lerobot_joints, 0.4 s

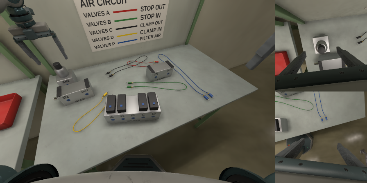R joints 133 72 -95 117 -60 115 -128, 404 -420 1124, 0 0 -100, 0 -100 0, 128. L joints 116 59 -108 86 -77 96 -128, 614 473 997, 0 0 -100, 43 -90 0, 120. Torso joints 599. Base. Camera 131 1 1319, 63 1 -77, 2 -100 0
{"right_j1.pos": 133.5, "right_j2.pos": 71.6, "right_j3.pos": -95.1, "right_j4.pos": 116.8, "right_j5.pos": -59.6, "right_j6.pos": 115.0, "right_j7.pos": -128.5, "right_grip.pos": 100, "left_j1.pos": 116.2, "left_j2.pos": 59.0, "left_j3.pos": -107.5, "left_j4.pos": 86.4, "left_j5.pos": -77.3, "left_j6.pos": 96.1, "left_j7.pos": -128.4, "left_grip.pos": 94, "t1.pos": 599.2, "forward.pos": 0.0, "left.pos": 0.0, "turn_left.pos": 0.0}

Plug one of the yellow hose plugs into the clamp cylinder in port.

{"right_j1.pos": 133.6, "right_j2.pos": 71.5, "right_j3.pos": -95.0, "right_j4.pos": 116.7, "right_j5.pos": -59.5, "right_j6.pos": 115.2, "right_j7.pos": -128.4, "right_grip.pos": 100, "left_j1.pos": 115.6, "left_j2.pos": 59.6, "left_j3.pos": -109.6, "left_j4.pos": 88.1, "left_j5.pos": -77.8, "left_j6.pos": 92.9, "left_j7.pos": -127.4, "left_grip.pos": 94, "t1.pos": 597.8, "forward.pos": 0.0, "left.pos": 0.0, "turn_left.pos": 0.0}
